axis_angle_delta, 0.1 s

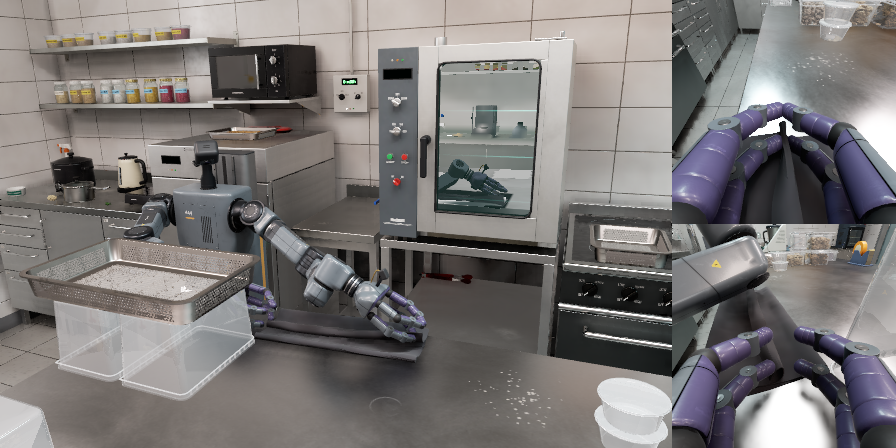R 600 580 53, 20 94 -27, 98 -21 0, 23, tips 22 -21 176, 22 21 176, -22 21 176, -22 -21 176. L 556 1001 59, 5 88 -47, 100 -5 1, 0, tips 22 4 177, 22 -8 178, -22 -8 177, -22 10 177. Camera 1787 1348 705, -88 -40 -27, -41 91 -3

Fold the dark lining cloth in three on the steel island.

right position: 0.6 -0.2 -0.3; rotation: -0.03 -0.07 -1.00 0.8; gripper: 2.3; thumb: 0.0 0.0 0.0; index: 0.0 0.0 0.0; middle: 0.0 0.0 0.0; ring: 0.0 0.0 0.0
left position: 0.1 0.6 -0.1; rotation: 0.63 -0.29 -0.72 0.1; thumb: 0.0 -3.1 -1.9; index: 0.0 4.6 -3.1; middle: 0.0 4.2 -2.9; ring: 0.0 -4.3 -2.8
